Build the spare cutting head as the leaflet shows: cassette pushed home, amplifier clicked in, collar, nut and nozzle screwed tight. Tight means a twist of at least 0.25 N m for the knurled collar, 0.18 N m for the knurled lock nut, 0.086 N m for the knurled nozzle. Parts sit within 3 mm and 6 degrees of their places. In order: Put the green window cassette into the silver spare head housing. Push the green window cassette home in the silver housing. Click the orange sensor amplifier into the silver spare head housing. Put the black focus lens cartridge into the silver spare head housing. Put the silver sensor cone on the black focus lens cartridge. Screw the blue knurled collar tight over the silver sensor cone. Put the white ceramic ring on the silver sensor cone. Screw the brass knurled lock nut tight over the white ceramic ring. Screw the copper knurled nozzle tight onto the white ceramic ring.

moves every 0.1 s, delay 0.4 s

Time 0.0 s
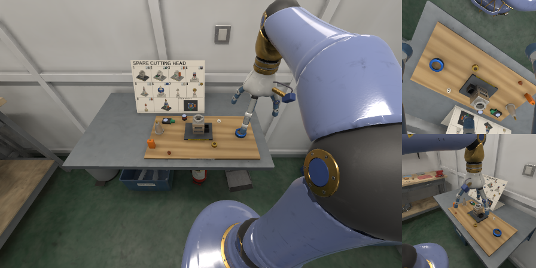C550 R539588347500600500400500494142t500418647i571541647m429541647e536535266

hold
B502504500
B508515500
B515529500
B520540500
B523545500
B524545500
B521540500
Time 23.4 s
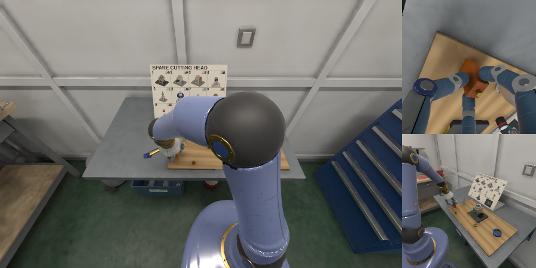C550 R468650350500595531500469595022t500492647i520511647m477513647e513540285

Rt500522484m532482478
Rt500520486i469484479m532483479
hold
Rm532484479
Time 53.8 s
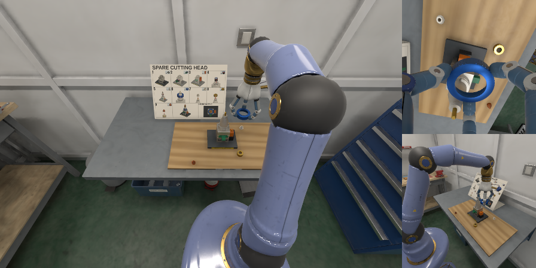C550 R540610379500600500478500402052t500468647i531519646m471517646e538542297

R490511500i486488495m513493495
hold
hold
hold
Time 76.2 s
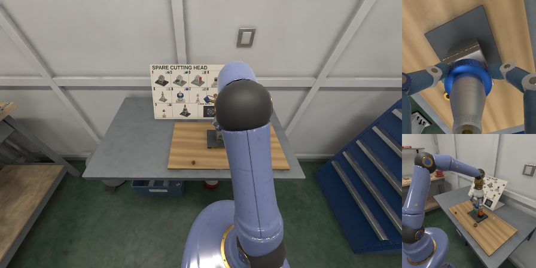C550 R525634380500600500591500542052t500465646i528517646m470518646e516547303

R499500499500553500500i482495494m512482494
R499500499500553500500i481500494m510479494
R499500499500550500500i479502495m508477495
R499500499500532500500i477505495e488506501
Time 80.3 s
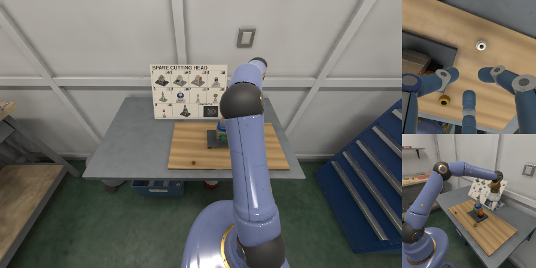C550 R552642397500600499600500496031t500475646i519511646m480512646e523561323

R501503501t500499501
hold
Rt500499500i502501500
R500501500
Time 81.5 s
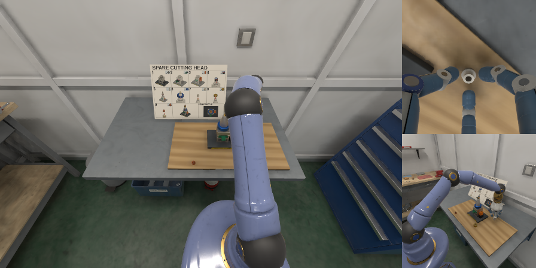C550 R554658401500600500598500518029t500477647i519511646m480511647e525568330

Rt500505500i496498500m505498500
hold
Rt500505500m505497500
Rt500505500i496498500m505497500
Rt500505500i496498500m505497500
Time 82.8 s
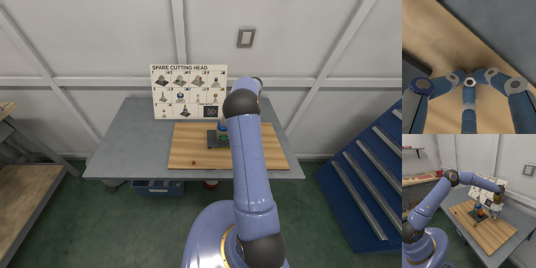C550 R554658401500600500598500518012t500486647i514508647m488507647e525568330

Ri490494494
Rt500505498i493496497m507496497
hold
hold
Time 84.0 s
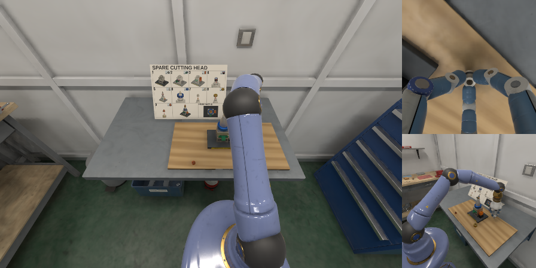C550 R553651400500600500596500527010t500487646i513507646m489506647e525564326

R483459489500472500500
R483459488499472500500
R483460489499472500500
R483461489499472500500
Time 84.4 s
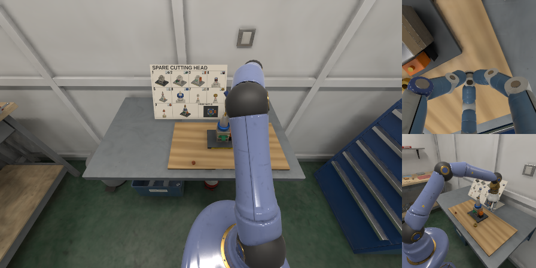C550 R546634395500600501579500562010t500487646i512507646m489506646e525555317

R482463488499472500500
R481468486499473500500
R477483484499473500500
R475498482499475501500
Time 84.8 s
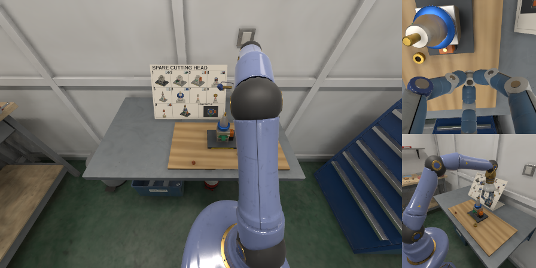C550 R538616390500600501546499589010t500487646i512507646m490506646e526549309

R480508486499483500500
R488511491500490500500
R495508497
hold
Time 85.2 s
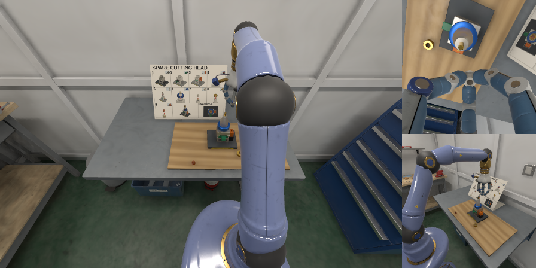C550 R528606383500600500502500600010t500487646i512507646m490506646e526544301

R500500500
hold
R500500499
R501502499
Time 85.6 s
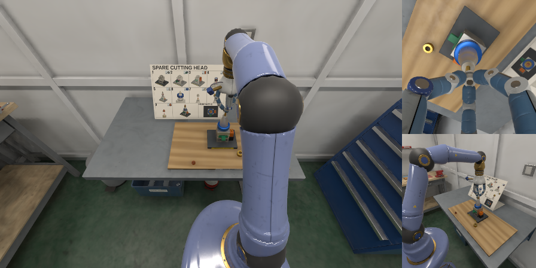C550 R525609380500600500493500600010t500487646i512507646m490506646e525543299

R502504499
R501505499
R500505499
R499505500
R499505500
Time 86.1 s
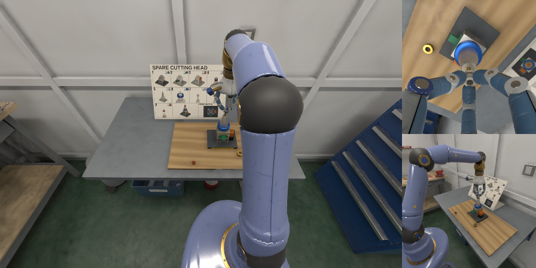C550 R525610380500600500493500600010t500487646i512507646m490506646e525543299

R499506499
R499507499
R500507500
R500506500
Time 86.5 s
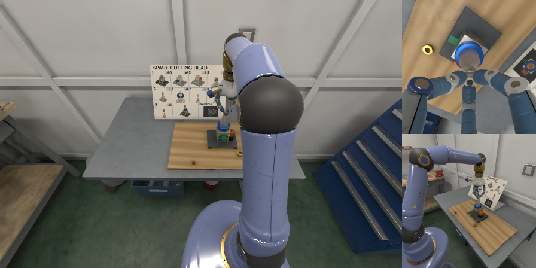C550 R525612380500600500493500600010t500487646i512507646m490506646e525543299

hold
hold
hold
hold
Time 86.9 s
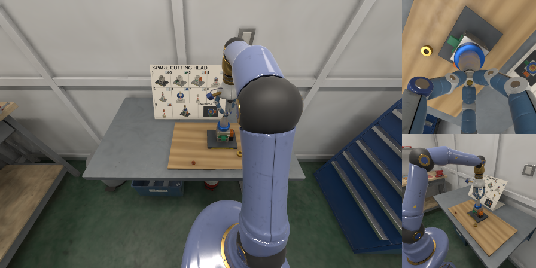C550 R525615380500600500493500600010t500488646i512507646m489506646e525543299

Ri491494494m509495495
Rt500497502i500499500m500500501
Rt500475507i521512507m479512507
Rt500453506i536521507m453527505
Rt500443501i555532500m452528502
R500500500t500457496m459524495
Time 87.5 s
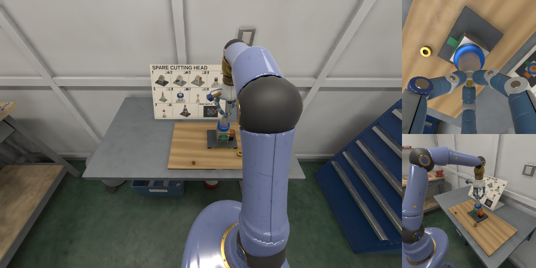C550 R525616380500600500493500600012t500486647i513507646m488507647e525543299

Rt500473494i528516493m475514493
Rt500487496
Rt500493497
hold
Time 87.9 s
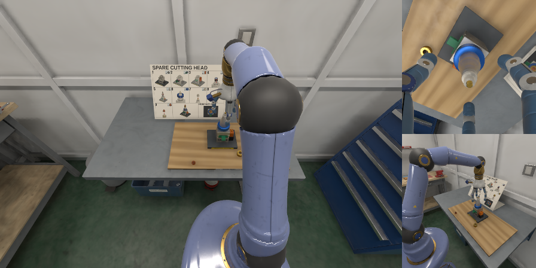C550 R525616380500600500493500600120t500431651i560534651m443533652e525543299

R500497499500499500500t500507500i497498500m503499500
R501488498500496500500t500515500i492495500m508496500
R504485494500489500500t500513500i490494500m510495500
R510499483500473500500t500509499i490495499m509495499
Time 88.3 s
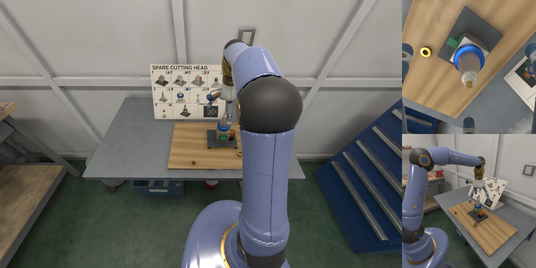C550 R525616380500600500493500600142t500418647i571541647m429541647e525543299

R515516473499458500500t500505499i491495499m508495499
R518525469499451500500t500504500i490495500m509495500
R518528468500450500500t500504500i489494500m510494500
R519528467500449500500t500505500i489494500m510494500
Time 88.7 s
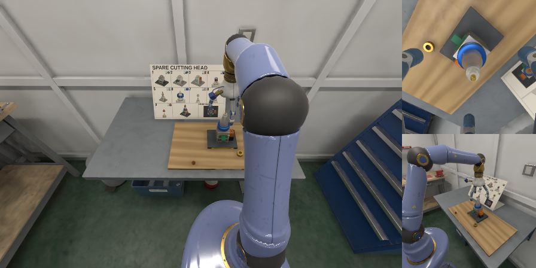C550 R527613376500600501473499596122t500432647i561535647m439535647e527541295

R519527467500449500500t500507500i490494500m510494500
R518528470500449499500t500508500i490494500m510494500
R517529476500449499500t500508500i489494496m510494498
R514532486499449499500t500508500i490494493m510494494
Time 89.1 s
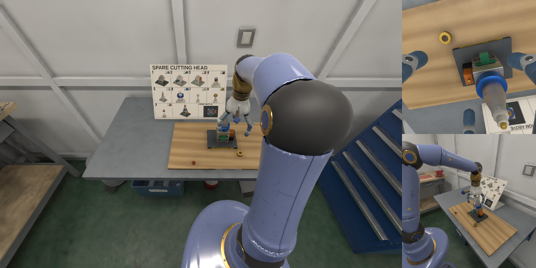C550 R535625362499600500414499552101t500438647i548528646m450529647e533537285

R511534497499450500500t500508500i490494489m510494490
R508535506500452500500t500508500i490494489m511494488
R507532511501457500500t500511494i496498494m509495491e497508528
R505525511501468499500t500512490i496498496m504498495e497508524
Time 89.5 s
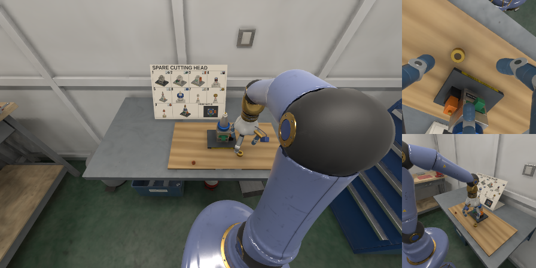C550 R543638353500600500403500477076t500447647i536521643m462522645e535536281

R503516509500479499500t500511488i498499499m503498498
R501507504500490500500t500511492i501500500m501499499
Rt500505500i497498498m505497498
R500499500501500500500t500498503i499499500m501500500
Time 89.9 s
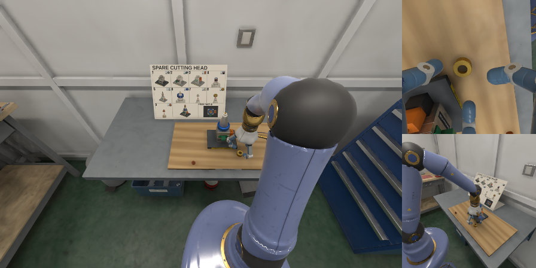C550 R546652356500600499434499425052t500460642i528516634m473515633e535540292

Rt500500498
Rt500502496
R500503500t500500498i499499500m500499500
R500509501t500502499i496497498m503498498
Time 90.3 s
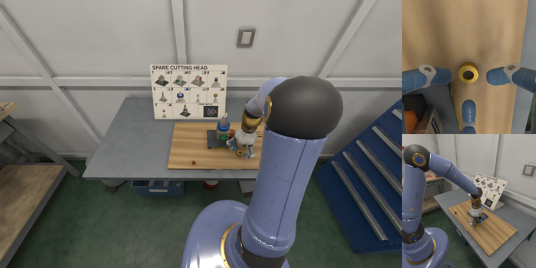C550 R546654357500600500441500419044t500467637i525515632m476514632e535540294

R500514501t500502499i499500500m499500500
R499515501t500502498i498499499m502499499
R499513500t500501499i502502501m498501501
R499510500
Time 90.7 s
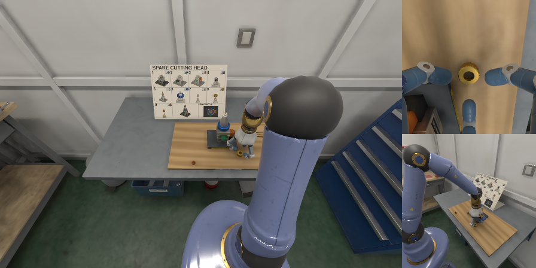C550 R546655357500600500441500419042t500468634i524514632m476514632e535541296

R499506500
R500502500
hold
hold
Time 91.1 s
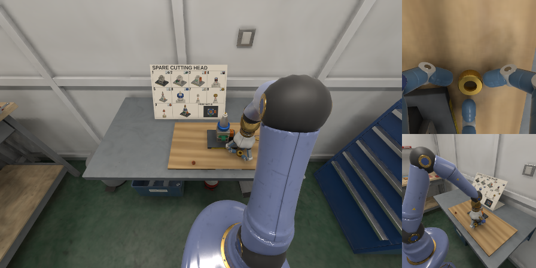C550 R545661358500600500441500419041t500471632i524514632m476514632e535543299

Rt500503500i498499500m502499500
Rt500506500i496497500m504498500
hold
Rt500504500i496497500m504498500
Rt500503500i496497500m504498500
Ri496498500m504498500
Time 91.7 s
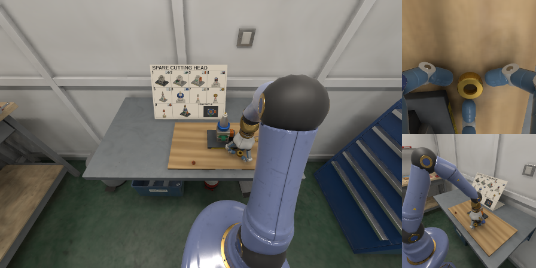C550 R545662358500600500441500419040t500472632i524514633m476514632e535543300

Rt500503500i495498500m504498500
Rt500498500i500500499m504498500
Rt500500499i498499498m501499499
Rt500502498i495497497m504498497
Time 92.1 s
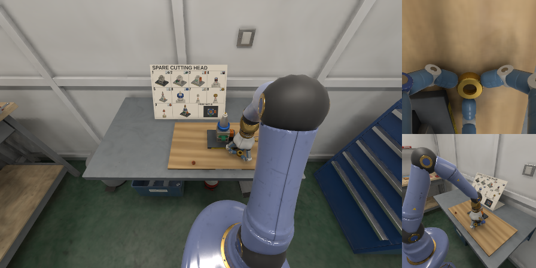C550 R545662358500600500441500419029t500477633i520511633m480511632e535543300

Rt500504498i494497497
hold
Ri496497498
Rm503498498
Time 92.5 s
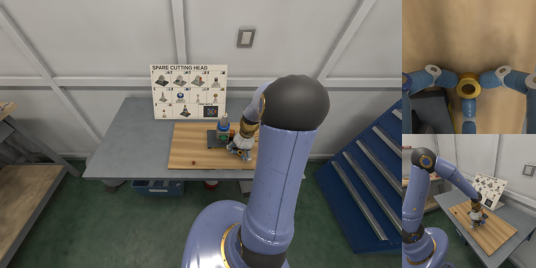C550 R545662358500600500441500419027t500477632i518510632m483510632e535543300

hold
R500499500
R500492500
R499484500500499500500
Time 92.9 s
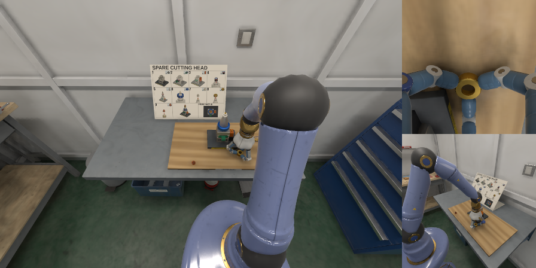C550 R545662358500600500441500419026t500478632i518510632m483510631e535543300

R496475503500496500500
R492468509500493500500
R488458514500489500500
R486449517500486500500t500504498i495496497m504498498
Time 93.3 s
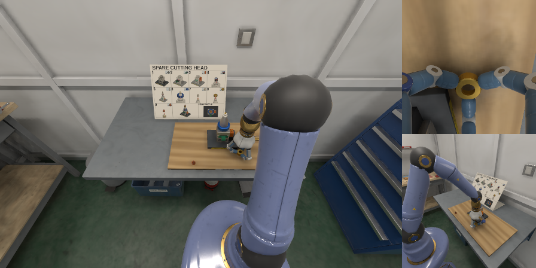C550 R545658358500600500442500419026t500478632i518510632m483510631e535542297

R485445518499486500500i494496497m505497498
R484444517499485500500i494495496m505497497
R484443517500485500500
R484445518500485500500
